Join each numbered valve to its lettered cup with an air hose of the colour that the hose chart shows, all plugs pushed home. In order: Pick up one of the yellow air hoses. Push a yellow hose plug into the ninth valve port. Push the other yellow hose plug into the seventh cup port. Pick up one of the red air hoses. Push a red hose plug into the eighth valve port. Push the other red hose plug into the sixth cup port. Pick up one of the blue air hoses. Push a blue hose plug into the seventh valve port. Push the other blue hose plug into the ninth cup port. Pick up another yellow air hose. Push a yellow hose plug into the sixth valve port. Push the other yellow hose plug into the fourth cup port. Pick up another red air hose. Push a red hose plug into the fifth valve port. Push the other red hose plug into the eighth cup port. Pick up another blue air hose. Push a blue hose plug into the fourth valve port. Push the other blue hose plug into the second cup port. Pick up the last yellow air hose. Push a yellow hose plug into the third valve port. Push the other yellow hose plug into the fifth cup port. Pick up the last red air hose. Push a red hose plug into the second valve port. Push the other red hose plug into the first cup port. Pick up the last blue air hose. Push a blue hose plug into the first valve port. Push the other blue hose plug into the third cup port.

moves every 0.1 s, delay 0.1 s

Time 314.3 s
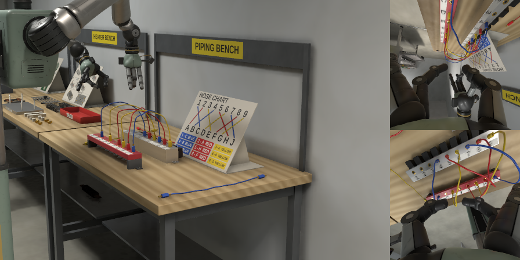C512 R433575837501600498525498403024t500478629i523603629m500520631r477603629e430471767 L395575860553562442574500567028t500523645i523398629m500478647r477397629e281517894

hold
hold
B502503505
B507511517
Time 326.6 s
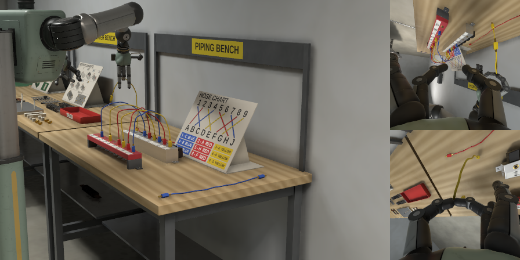C512 R411575925493594534520535408000t500490630i523578645m500505632r477577645e434497828 L356575905568562460551500586028t500523645i523398629m500478647r477397629e237517904

R504498494
R507498491
R508497489
R507497490
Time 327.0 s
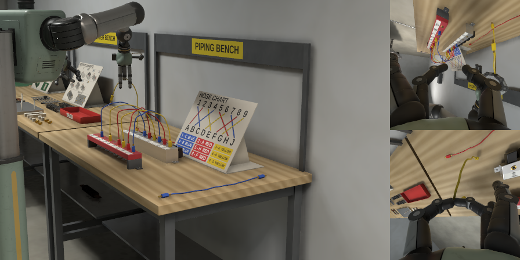C512 R413575923493594534520535408000t500490630i523578645m500505632r477577645e437497826 L356575905568562460551500586028t500523645i523398629m500478647r477397629e237517904

R505498492
R502498495
R500496497
R500493498
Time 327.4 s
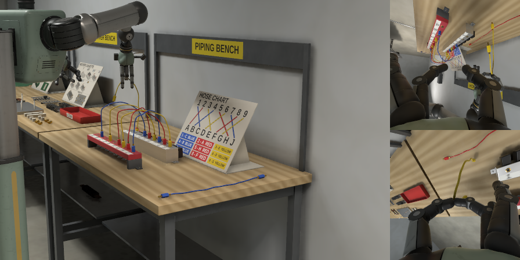C512 R415575921493594534520535408000t500490630i523578645m500505632r477577645e439497824 L356575905568562460551500586028t500523645i523398629m500478647r477397629e237517904

R500491498 L501500498
R500488497 L506502496500501500500
R500486496 L512505494501503501500
R501483494 L522511491502505502500
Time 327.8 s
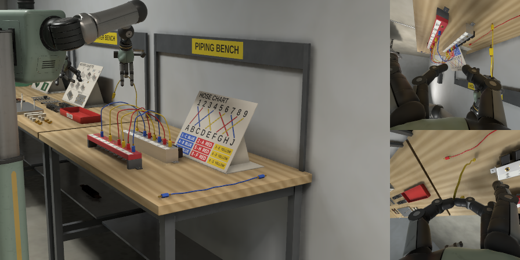C512 R415571920493594534520535408000t500490630i523578645m500505632r477577645e439495824 L357576905567562459552500585028t500523645i523398629m500478647r477397629e238517904

R501481491501500500500 L532516487502507502500
R502479486503501501500 L540521484502509502500
R503478480504501501500 L545524482503511502500
R505478475505501501500 L548524481504511502500
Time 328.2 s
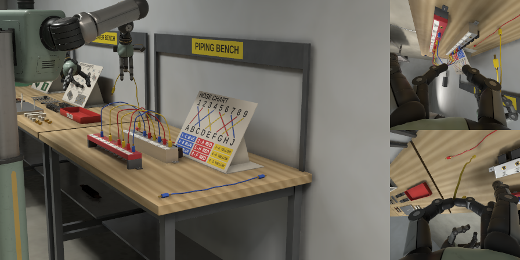C512 R415563917492593536519536409000t500490630i523578645m500505632r477577645e441491820 L370583901561565454561499579028t500523645i523398629m500478647r477397629e254518915

R505478471506501501500e522492469 L548525481504511503500
R505480466507502502500e525494463 L547525481503510503500e568505516
R504483462508502502500 L546524481503510502500
R505486458509502502500 L547524481504511502500
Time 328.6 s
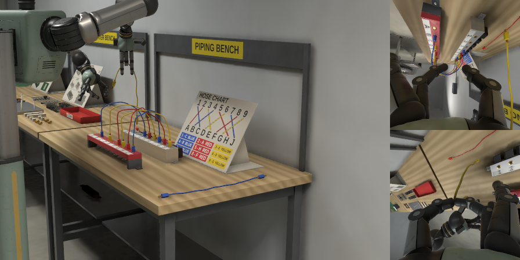C512 R417554904492589546516546413000t500490630i523578645m500505632r477577645e455488800 L393596892548570447575499566028t500523645i523398629m500478647r477397629e289521924

R507489455509502502500 L547525481504511503500
R507494456508502502500 L548525481503510503500
R506498459508502501500 L547525482503510502500
R505502464507502501500 L541522484503509502500
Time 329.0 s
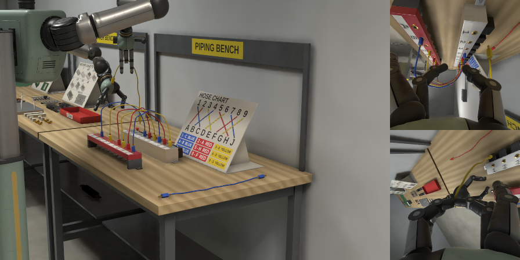C512 R420550888492582556513557419000t500490630i523578645m500505632r477577645e463490783 L411606885537573443584499554028t500523645i523398629m500478647r477397629e312524922

R503504469506501501500 L534518486503508502500
R502506474505501501500 L523513490502506501500
R501507479504501501500 L514507494502503500500
R500508485 L505503498501501500500
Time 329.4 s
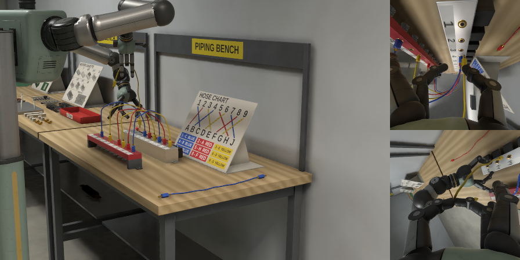C512 R423552873492576565509566425000t500490630i523578645m500505632r477577645e468498763 L428615879527576441591500542028t500523645i523398629m500478647r477397629e338527912

R499508489501500500500
R498509494
R499508497
R499506499
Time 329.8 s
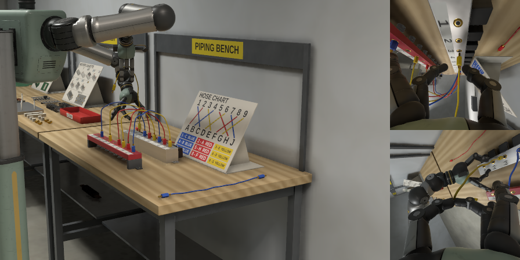C512 R423556869492574566509567426000t500490630i523578645m500505632r477577645e469501759 L428616879527577442591500542028t500523645i523398629m500478647r477397629e339527911

R499505499
R498504500
R498502500
hold
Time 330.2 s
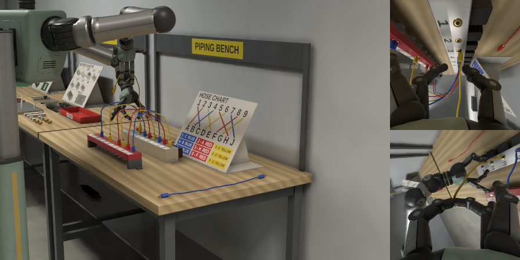C512 R423558868492575566509567426000t500490630i523578645m500505632r477577645e469502759 L429616879527577442591500542028t500523645i523398629m500478647r477397629e339527912

hold
hold
hold
hold
